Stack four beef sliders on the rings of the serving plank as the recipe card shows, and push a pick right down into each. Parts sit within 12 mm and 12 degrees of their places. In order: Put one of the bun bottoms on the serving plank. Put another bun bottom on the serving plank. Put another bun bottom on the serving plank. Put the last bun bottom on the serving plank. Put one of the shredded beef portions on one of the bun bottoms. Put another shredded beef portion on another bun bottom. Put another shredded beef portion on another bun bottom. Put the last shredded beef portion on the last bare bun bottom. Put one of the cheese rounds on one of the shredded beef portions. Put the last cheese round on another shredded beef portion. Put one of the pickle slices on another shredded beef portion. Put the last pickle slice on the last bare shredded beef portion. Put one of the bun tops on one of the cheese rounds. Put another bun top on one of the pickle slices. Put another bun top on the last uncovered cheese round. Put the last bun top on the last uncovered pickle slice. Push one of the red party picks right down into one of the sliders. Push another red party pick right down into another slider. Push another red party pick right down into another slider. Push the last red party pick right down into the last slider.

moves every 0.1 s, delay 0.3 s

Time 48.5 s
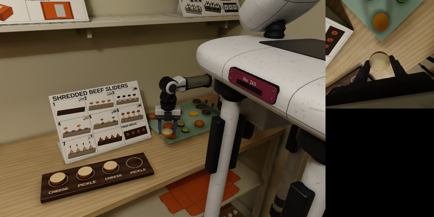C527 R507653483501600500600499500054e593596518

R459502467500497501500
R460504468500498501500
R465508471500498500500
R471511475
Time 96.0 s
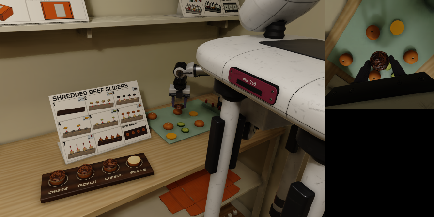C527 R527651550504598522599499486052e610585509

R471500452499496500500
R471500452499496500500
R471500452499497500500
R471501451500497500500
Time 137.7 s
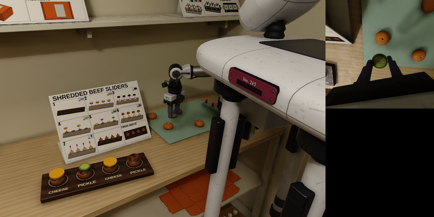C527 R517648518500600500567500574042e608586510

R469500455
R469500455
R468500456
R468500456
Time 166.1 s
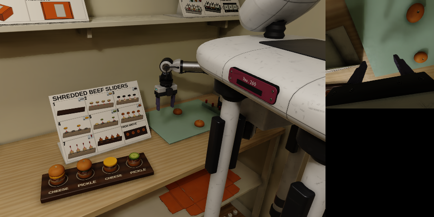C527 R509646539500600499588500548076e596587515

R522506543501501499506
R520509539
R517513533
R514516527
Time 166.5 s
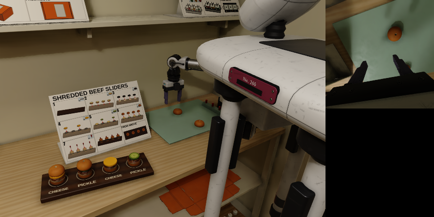C527 R520647560500600499589500546072e598589515

R510520521
R508524515
R505524510
R502520505
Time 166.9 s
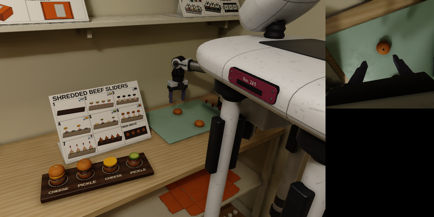C527 R527653573501600500589500546072e597593516

R500511501500501500500
R500503500
R500500500
hold
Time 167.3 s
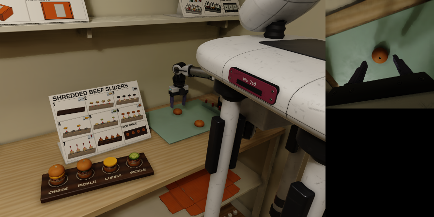C527 R529662577501600500589500546072e596599517

R500501500
R500507499
R501513499
R501516499
R501516499
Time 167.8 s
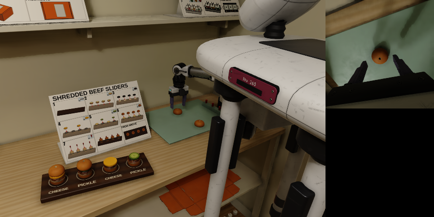C527 R529663577501600500589500545072e596599517

R500513500
R500509500
R500506500
R500504500
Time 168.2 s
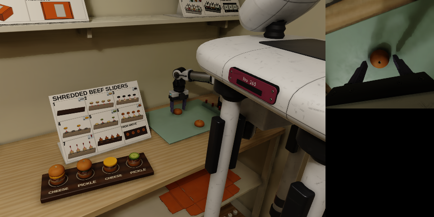C527 R529670577501600500589500545072e596603517

hold
hold
R500500500500500500478
hold
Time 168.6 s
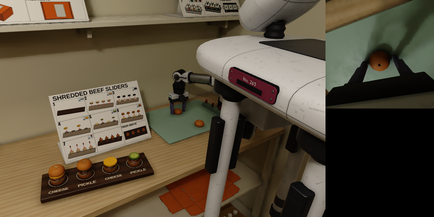C527 R529672577501600500589500545072e596604517

hold
hold
hold
hold
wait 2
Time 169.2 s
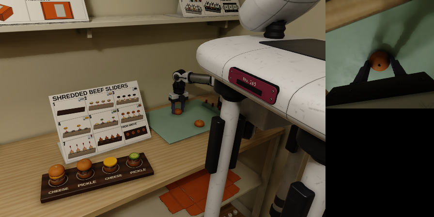C527 R529672577501600500589500545054e596604517

R500493500
R500485500
R499475498
R497468495
R494467490
R492470486
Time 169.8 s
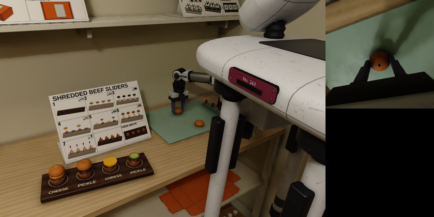C527 R529669577501600500589500545054e596602517

R489475483
R487479479
R483483473
R480486469
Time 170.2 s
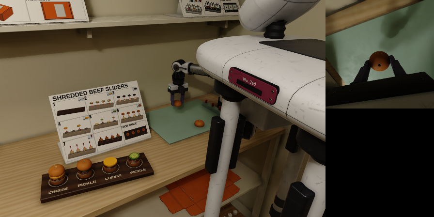C527 R527655573501600500589500545054e597595516

R478491466
R476495463
R473497459
R471499455
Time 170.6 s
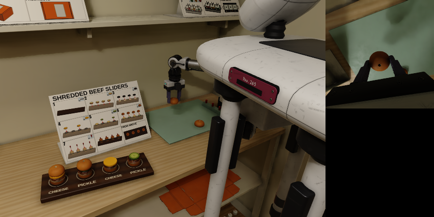C527 R520647561501600500589499545054e597590515

R471500454
R470500453
R470500453
R470500453
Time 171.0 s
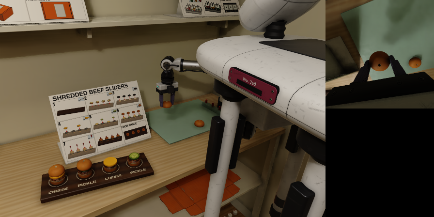C527 R509646543501600500589499545054e595587516

R470500453
R470500453499499501500
R470500453
R470500453
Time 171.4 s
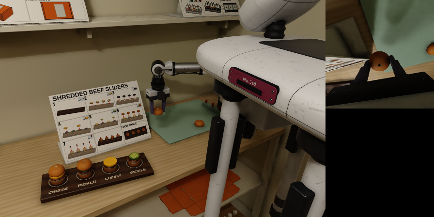C527 R495646520501600500589499545054e583584518

R470500453
R471500453
R471500453
R470500453
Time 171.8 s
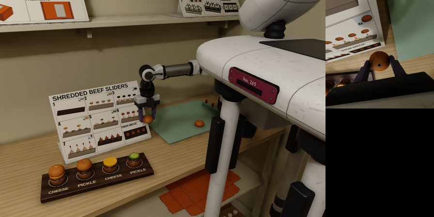C527 R484646501500600500589500546054e572583518

R470500453
R470500453
R470501453e454495485
R471502453
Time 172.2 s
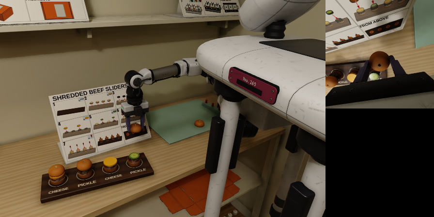C527 R472646480500600500589500546054e554581516

R472504455
R474506459499500500500
R481510470
R489511482
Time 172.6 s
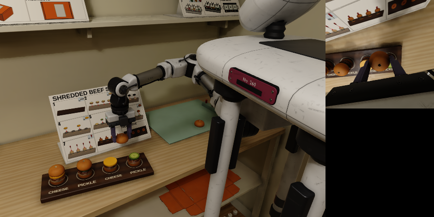C527 R459646459500600500589499546054e533579509

R495507492
hold
hold
hold
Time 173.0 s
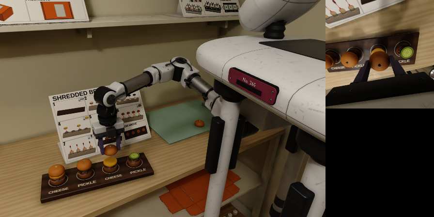C527 R451650445501600500589499546054e520582502

R500506500
R500513500
R500515500
R500514500
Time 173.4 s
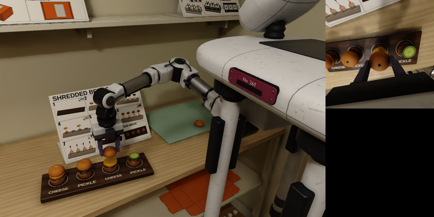C527 R451651445500600500589500546054e520582502

R500511500
R500508500
R500506500
R500504499500500500515
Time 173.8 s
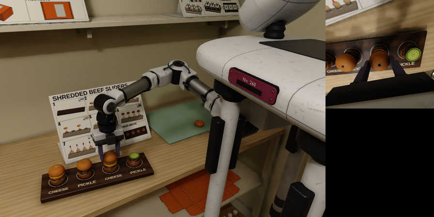C527 R451657445501600500589500546054e519585503

hold
R500500500
hold
hold
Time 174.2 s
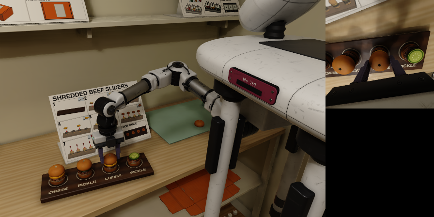C527 R451660445500600500589500546054e518586503

hold
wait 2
R500492500
R502482502
R507478506
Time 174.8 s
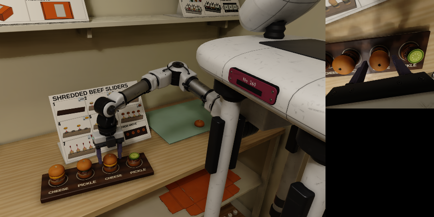C527 R451660445500600500589500546069e518586503

R514478512
R521482518
R527486523
R534490529
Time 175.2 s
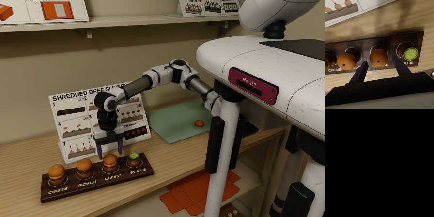C527 R452653446500600500589500546069e521583503

R539494534500499500504
R542497536
R542499536
R542500536501499499500
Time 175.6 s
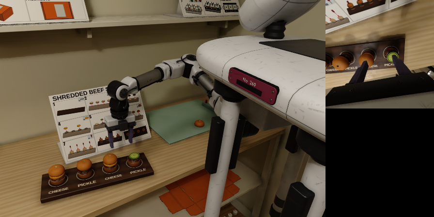C527 R463647456500600499589500546069e535579510

R542500536
R542500536500499500500
R542500536e558504497
R542500536500499499500e555503493
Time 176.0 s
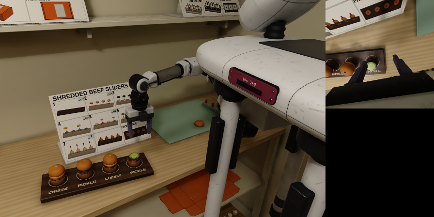C527 R481646472500600500588500547073e560580517

R543501536500499499503
R543501536501499499500
R542500536
R542500536500499500500
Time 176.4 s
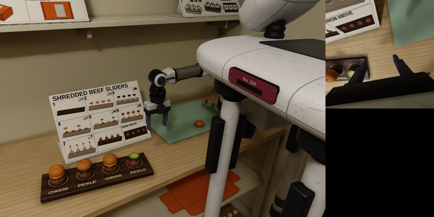C527 R499646489500600499587501548073e585582516

R542500536500499500503
R542500536500499499496
R542500536
R542501535501499499500
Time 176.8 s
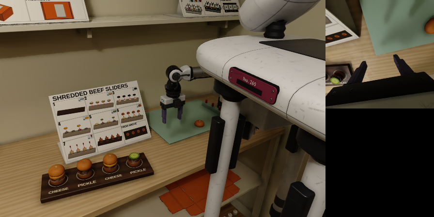C527 R517646505500600499587501550076e608586510

R542502535501499500506
R539504533
R535507529
R530512525501499499500
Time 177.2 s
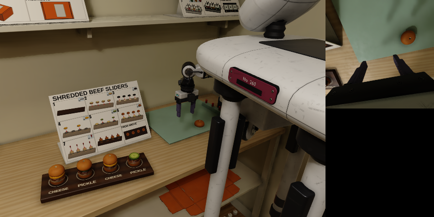C527 R535646521500600499586500551072e623589501

R525517522
R520520518
R515523513
R509523507
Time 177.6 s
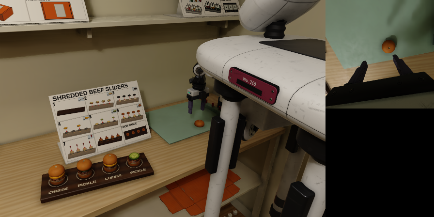C527 R551649534500600500585500552072e632594495

R504521504
R501513501500500500500
hold
hold
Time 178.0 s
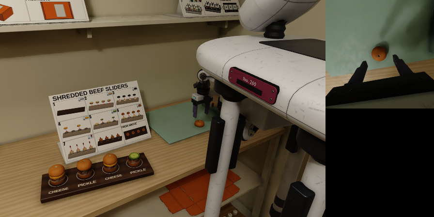C527 R557659540500600500585500552072e634599493

hold
R499506499
R497513498
R497517498
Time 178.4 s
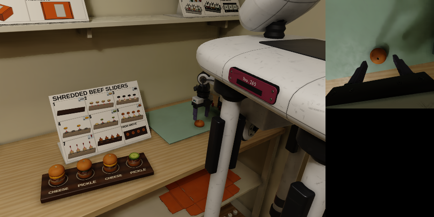C527 R558662541500600500585500553072e634600494

R498516499
R500513499
R500509500
R500506500
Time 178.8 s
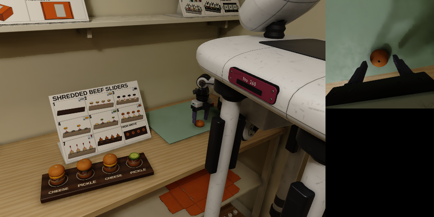C527 R557668540500600500585500553072e634603494

R500504500
R500502500
hold
R500500500500500500478
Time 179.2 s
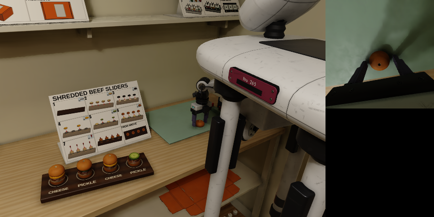C527 R557672540500600500585500553072e634605494

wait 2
R500501500
hold
R500500500
hold
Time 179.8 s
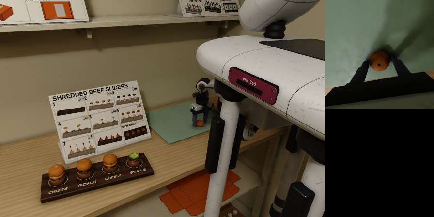C527 R557672540500600500585500553058e634605494

hold
R499494500
R499486499
R498477498
R497471497
R494469494
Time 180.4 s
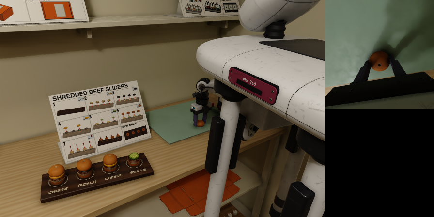C527 R557671540500600500585500553053e634605494

R490470490
R486474487
R483478485
R481482481
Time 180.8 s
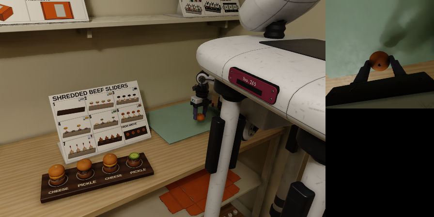C527 R555659538500600500585500552053e634598494

R478486478
R474490475
R471493472
R468496469
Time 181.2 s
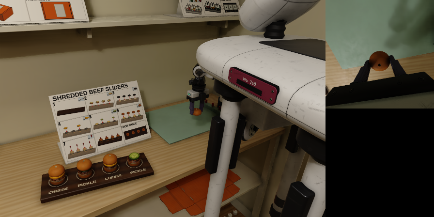C527 R548649531500600500585500552053e631593496

R466498467
R464500465
R463500463
R462500462
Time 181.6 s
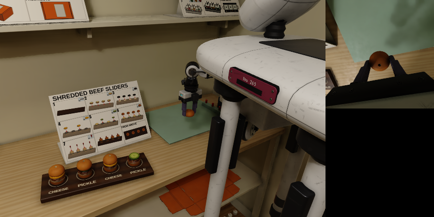C527 R536646519501600500585499552053e624589501

R462500463
R462500463
R462500463499500501500
R463500463
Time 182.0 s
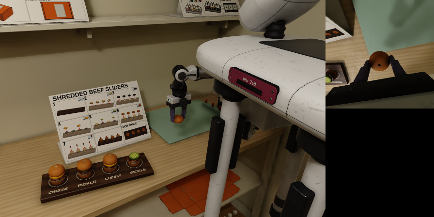C527 R520646502501600501585499552053e610585509

R463500463
R462500463
R462500463
R462501463
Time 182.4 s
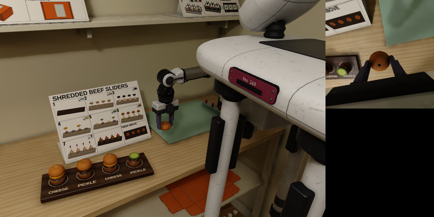C527 R505646486501600500585499552053e589581515

R463502463
R464504465
R468507468499500500500
R477510476
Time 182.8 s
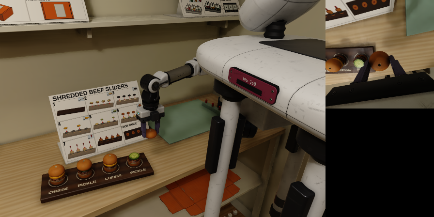C527 R488646469501600500585499552053e564578517

R486511486
R494506494
R499502499
R500500500
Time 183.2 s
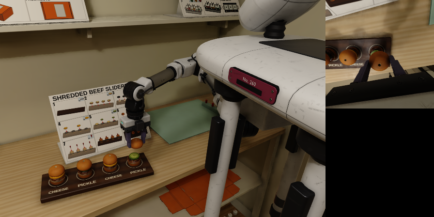C527 R475649455501600500585499552053e543578513

hold
R500501500
R500506500
R501512500
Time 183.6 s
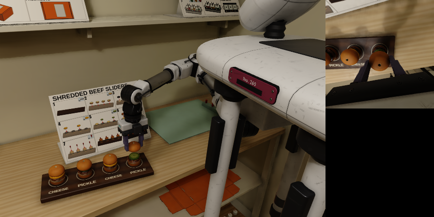C527 R474651454501600500585500552053e541579512

R501514500
R500513500
R500511500
R500509500
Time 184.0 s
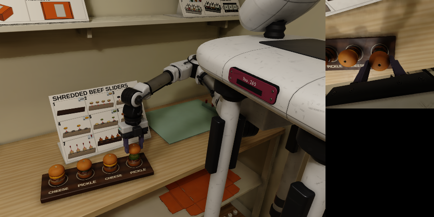C527 R474654454501600500585500552053e541581513

R500505500
R500503500500500500515
hold
R500501500
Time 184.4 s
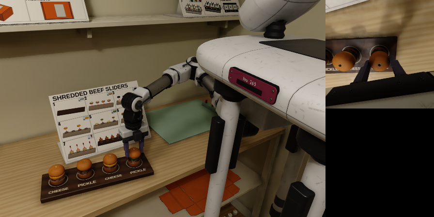C527 R474659454501600500585500552053e540583513

hold
hold
hold
hold
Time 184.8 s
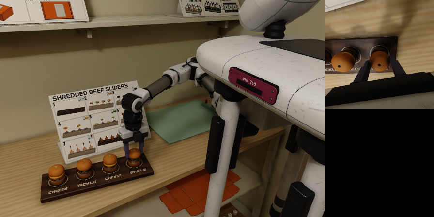C527 R474659454501600500585500552057e540583513

hold
R500491500
R502483501
R506479506
R512479511
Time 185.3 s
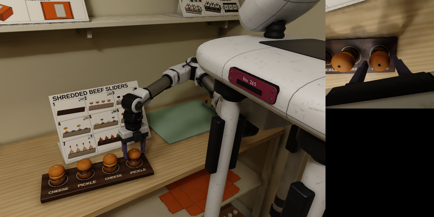C527 R474659454501600500585500552068e540583513

R518481518
R524485524500501500503
R530490530500502500500e548494505
R534494534500503500496
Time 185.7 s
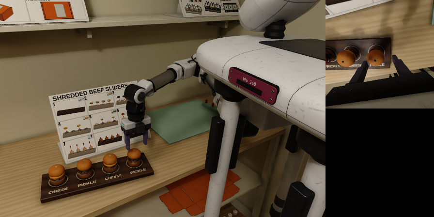C527 R478650457500600500585500552068e545579514

R537496536500504500500
R538498537500505500490
R538500538501505499500
R538501538501505499497
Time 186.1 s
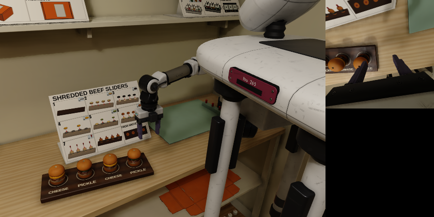C527 R491646471500600499587500549071e565577516

R538500538500505499500
R539500538500505500500
R539500538500505500500
R538500538501505499495
